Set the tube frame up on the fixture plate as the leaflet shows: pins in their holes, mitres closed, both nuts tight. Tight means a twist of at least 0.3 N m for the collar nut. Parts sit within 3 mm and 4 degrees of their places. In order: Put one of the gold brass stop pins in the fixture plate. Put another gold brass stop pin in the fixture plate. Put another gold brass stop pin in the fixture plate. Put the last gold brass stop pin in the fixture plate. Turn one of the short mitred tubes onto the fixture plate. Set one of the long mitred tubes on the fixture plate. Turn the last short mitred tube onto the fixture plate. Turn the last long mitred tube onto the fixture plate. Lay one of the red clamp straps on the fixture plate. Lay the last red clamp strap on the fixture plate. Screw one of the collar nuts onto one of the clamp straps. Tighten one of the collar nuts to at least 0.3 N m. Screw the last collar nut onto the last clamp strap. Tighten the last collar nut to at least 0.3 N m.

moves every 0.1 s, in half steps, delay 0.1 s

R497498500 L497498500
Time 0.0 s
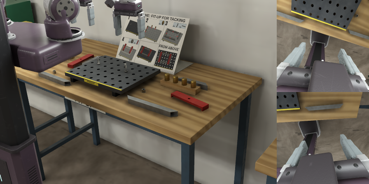C526 R487598574501600500584500446094e449485556 L432599634500600499585500447094e389492615

R497502500 L497504500
R498514499e500516500 L498516499e500516500
R498530499e498534499 L498530499e498534499
R497544500e500546500 L498544499e500544500
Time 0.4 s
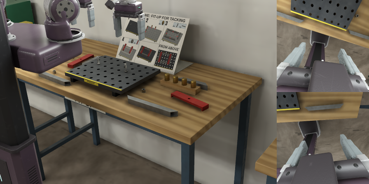C526 R487600574501600500584500446094e449486557 L432601634500600499585500447094e389493615

R496554499e508548503 L497552500e506548502
R496552499e508546503 L496552499e505546504
R498542499e502542501 L496544499e500544500
R498538499e498542499 L497540500e498542499
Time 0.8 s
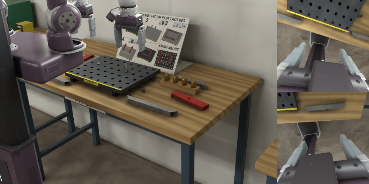C526 R486611574501600500584500446094e450496557 L432612634500600499585500447094e390503615

R496540499e498542499 L497538500e498542499
R497540500e500542500 L497540498e500542500
R497538500e498542499 L497540498e498540499
R498530499e491538496 L498530499e494538498
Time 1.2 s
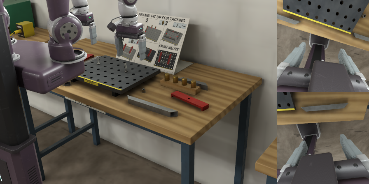C526 R487620574501600500584500446094e450505557 L432621634500600499585500447094e390512615

R498514499e489524494 L497514500e492524497
hold
R496498499
hold
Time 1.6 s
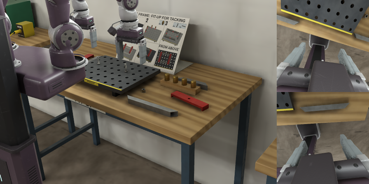C526 R487623574501600501584500446094e448511556 L432624634500600499585500447094e388517615

hold
hold
B503497499
B510489496
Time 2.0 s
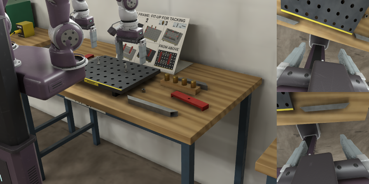C526 R486623574501600500584500446094e449510556 L432624634500600499585500447094e389517615

B519480493
B528472490
B535465488
B540459486
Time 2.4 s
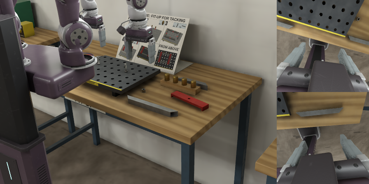C526 R498622574501600501583499444094e459510557 L445624635500600499583500445094e400517617

B543455484
B545453483
B546452484
B544454485
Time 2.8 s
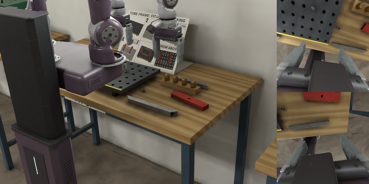C526 R526623574501600500580500440094e483510559 L475624637500600499581500441094e427517621

B540458485
B535464487
B529470490
B521478492
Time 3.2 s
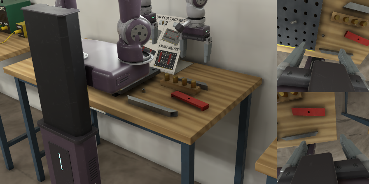C526 R550623573500600500578500437094e507510559 L502624638499600499578500438094e454517624

B513487495
hold
hold
hold
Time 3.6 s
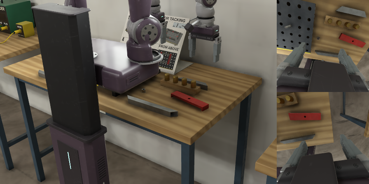C526 R556623572500600500577500436094e516510559 L509624638499600499578500437094e463517624

hold
hold
R509500482 L518514496500490500500
R513498462 L533528492500480500460
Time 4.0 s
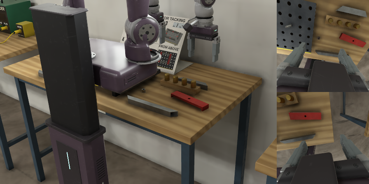C526 R556623572501600500577500436094e516510559 L509624638500600499578500438094e464517625

R514498458499500502500 L552546487500468500460
R513498462 L569562481501458498460
R507498478 L582574481501450498482
R502498491 L587576480500446497500
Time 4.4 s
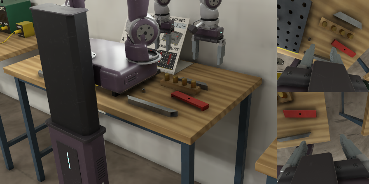C526 R559623564500600500577501436094e518511557 L522635635499600500591501460037e475525625

L587578480500446497500
L582578481501446496500
L564584485501448496500
L541584488501452496500
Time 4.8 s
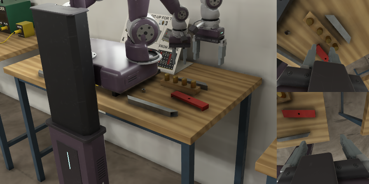C526 R559623564500600500577500436094e518511557 L540652631499600500600501498037e492543624

L519570494500468497500
L504548498500484497500
L497524500
hold
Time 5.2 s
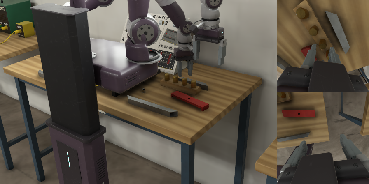C526 R559623564500600500577500436094e518511557 L544665630499600500598501518037e499557623

L498498499501500498500
L498498499
hold
hold
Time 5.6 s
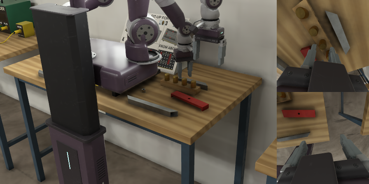C526 R559623563500600500577500436094e518511557 L544666630500600500598500518037e499557623

hold
R494498501 L494496501
hold
R496496499
hold
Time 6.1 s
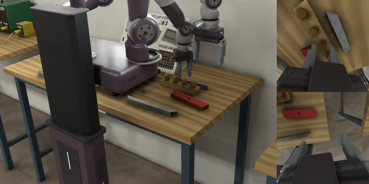C526 R559623564500600500577500436094e518511557 L544665630500600500598500518037e499557623

hold
hold
L497514500
L499532502
L499538502
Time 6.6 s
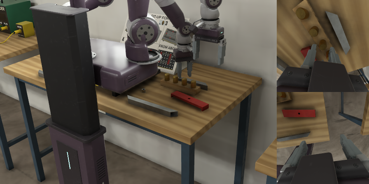C526 R559623564500600500577500436094e518511557 L544667630500600500598500518037e499558623

L497534500
L497520500
L496510499
R496498499
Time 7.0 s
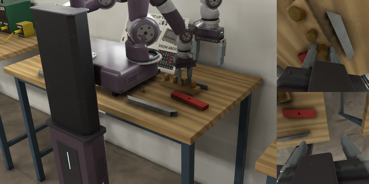C526 R559623564500600500577500436094e518511557 L544674631499600500598501518037e501564624

hold
L497498500498500499463
hold
hold
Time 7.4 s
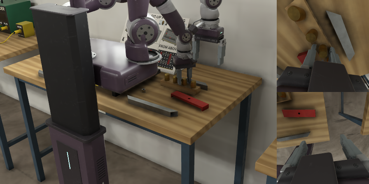C526 R559623564500600500577500436094e517511557 L544674631500600500598500518028e501564624

hold
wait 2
L498482499
L500466500
L500452500
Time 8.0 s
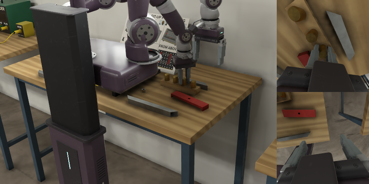C526 R559623564500600500577500436094e518511557 L544673631500600499598500518024e500563624

L497444500
L497426500
L495414504
L476418522
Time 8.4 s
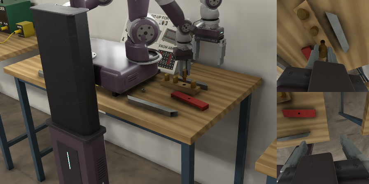C526 R559623564500600500577500436094e518511557 L544662631500600499598500518024e497554624

L452434544
L430462567
L416486582
L410498587
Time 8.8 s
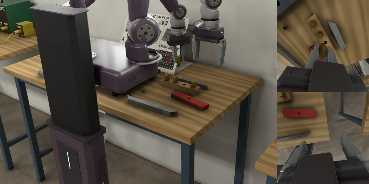C526 R559623563500600500577500436094e518511557 L536648639501600499598499518024e489541628

L408498586
L407500585
L408500586
L407500588
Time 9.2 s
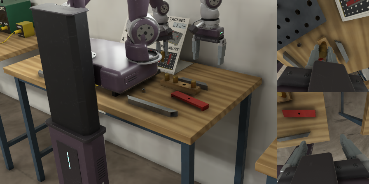C526 R559623564500600500577500436094e518511557 L517649657501600499598499518024e480536639

L409500589
L407500588
L407500588
L408500586
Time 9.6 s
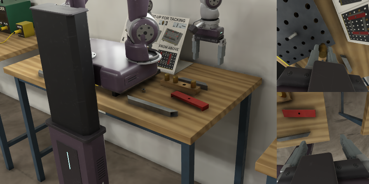C526 R559623564500600500577500436094e518511557 L499649675501600499598499518024e470534651

L413504583503500502500
L432530561
L456556539
L478560519
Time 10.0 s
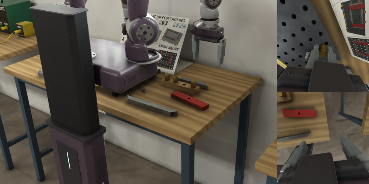C526 R559622564500600500577500436094e518511557 L482651692501600499598499518024e461536662

L492546504
L497524498
hold
hold
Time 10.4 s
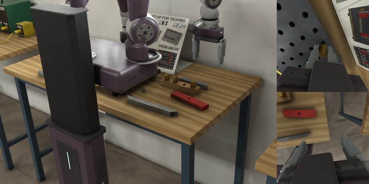C526 R559623564500600500577500436094e518511557 L480662694500600500598500518024e462543667

hold
hold
hold
L501498498
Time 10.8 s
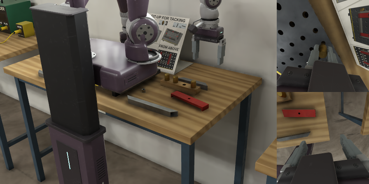C526 R559623564500600500577500436094e518511557 L479662694500600500598500518024e462543667

hold
hold
hold
L498500499
L501504498
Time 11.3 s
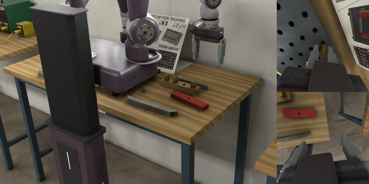C526 R559623564500600500577500436094e518511557 L480662694500600500598500518024e462544667

L501506498
L500508497
L498508496498500499500
L497508498
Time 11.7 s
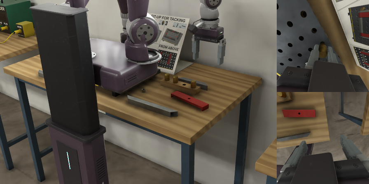C526 R559623564500600500577500436094e518511557 L480663694500600500598500518024e463545668

L498508499
L498508499
L498508499
L500510497
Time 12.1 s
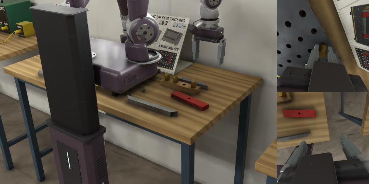C526 R559622564500600500577500436094e518511557 L480665694500600499598500518024e463547669

L500512497
L500508497
L500508497
L500508497
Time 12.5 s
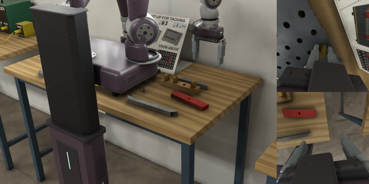C526 R559623564500600500577500436094e518511557 L480668694500600499598500518024e464548669

L500508497
L500508497
L500506497
hold
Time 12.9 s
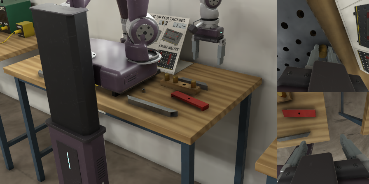C526 R559622564500600500577500436094e518511557 L480670694500600500598500518024e464550670

hold
L498498499500500500500
hold
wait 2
L498498499500500500510
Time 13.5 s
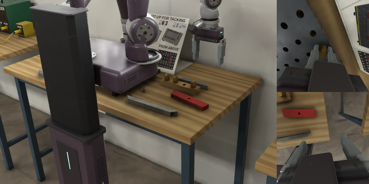C526 R559623564500600500577500436094e518511557 L480670694500600500598500518024e464550670

L498498499500500500509
hold
hold
L498492499
L500474497
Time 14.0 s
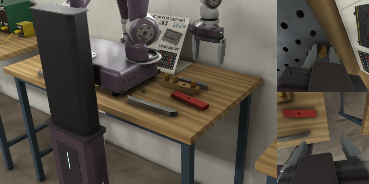C526 R559623564500600500577500436094e518511557 L480670694500600500598500518033e464550670

L504450495
L512426487
L528426469500500500504
L557458440
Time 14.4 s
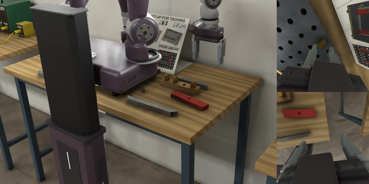C526 R559623564500600500577500436094e518511557 L482659692500600500598500518033e463543666

L578488419
L587500410
L588502409
L587502407
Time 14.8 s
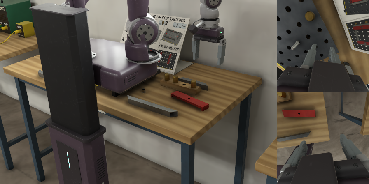C526 R559623564500600500577500436094e518511557 L498656676499600500598501518037e471539655

L585502406
L585502406
L587502407
L585502409
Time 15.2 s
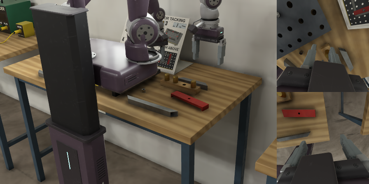C526 R559623564500600500577500436094e518511557 L516656657499600500598501518037e482541642

L582506414
L571520425
L551534445
L524542471
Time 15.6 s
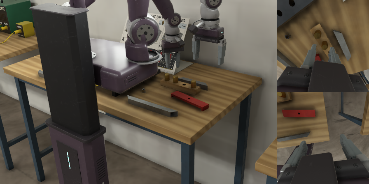C526 R559623563500600500577500436094e518511557 L533659640499600500598501518037e491547630

L504536491
L498520499500500497500
hold
hold
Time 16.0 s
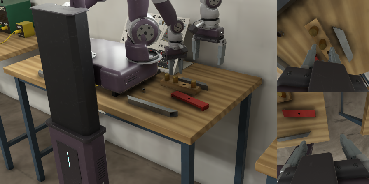C526 R559623564500600500577500436094e517511557 L535665638499600500598501518037e495553629

hold
hold
hold
L496498502
hold
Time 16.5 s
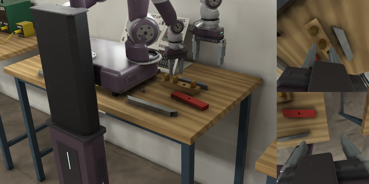C526 R559623564500600500577500436094e518511557 L535665638500600500598500518037e495553629

hold
hold
L497516500
L497532500
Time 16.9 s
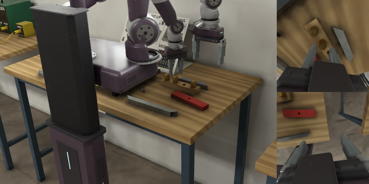C526 R559623564500600500577500436094e518511557 L534666638500600500598500518037e495553629

L494538501
L497534500
L497522500
L496510499
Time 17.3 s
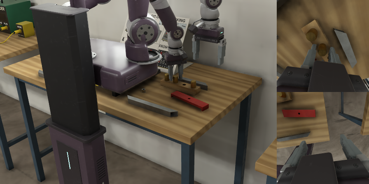C526 R559623564500600500577500436094e518511557 L534673639500600500598501518037e497558629

hold
hold
hold
L498498499501500498463
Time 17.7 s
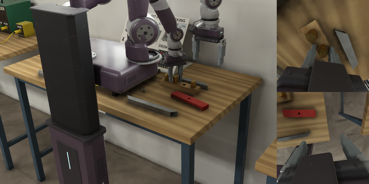C526 R559623564500600500577500436094e518511557 L534674638500600500598500518037e497560629

hold
hold
hold
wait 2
L497484500
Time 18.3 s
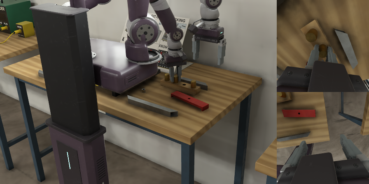C526 R559623564500600500577500436094e518511557 L534674638500600500598500518024e497559629

L497466500
L497452500
L497442500
L497426500
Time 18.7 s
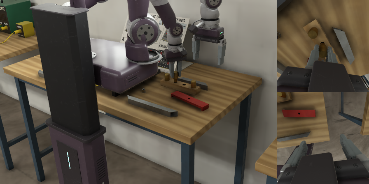C526 R559623564500600500577500436094e518511557 L534667638501600500598499518024e495555629

L496414505
L475418524
L451434546
L428462566
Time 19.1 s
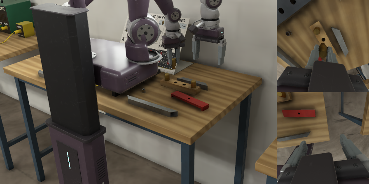C526 R559623563500600500577500436094e518511557 L531651642501600500598499518024e489543629

L415486581
L410498587
L408500586
L407500585
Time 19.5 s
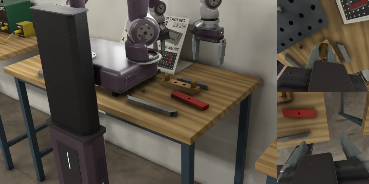C526 R559623564500600500577500436094e518511557 L514648658501600500598499518024e479535638

L407500585
L408500586
L405500587
L407500588
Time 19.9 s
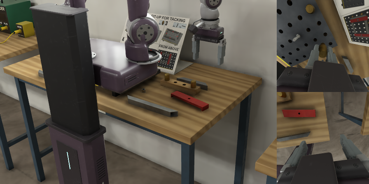C526 R559623564500600500577500436094e518511557 L495649676501600500598499518024e469533650

L408500586
L408500586
L407498585
L407500585
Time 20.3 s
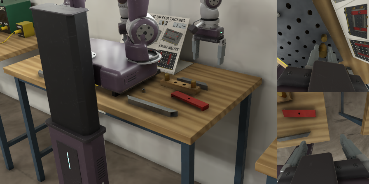C526 R559623564500600500577500436094e518511557 L477649695502600500598499518024e458534661

L412508581
L437536558500498503500
L464562531
L486562512
